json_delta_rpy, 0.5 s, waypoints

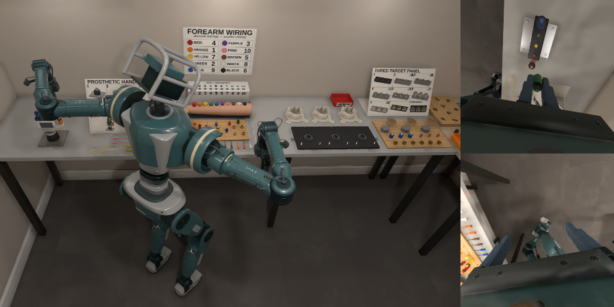R 290 -343 1022, 0 0 -100, -71 -70 0, 110. L -29 706 1034, 0 -1 -100, 76 65 0, 17. Base. Camera -681 -781 2120, 60 38 -71, 58 -81 6

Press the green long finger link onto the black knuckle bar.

{"right": {"position": {"x": 0.0, "y": 0.0, "z": 0.1}}, "left": {"position": {"x": -61.2, "y": 47.7, "z": -8.6}, "rotation": {"roll": 0.3, "pitch": 0.2, "yaw": 0.0}, "grip": 0.00}, "base": {"forward": -0.1, "left": 0.2, "turn_left": 0.0}}
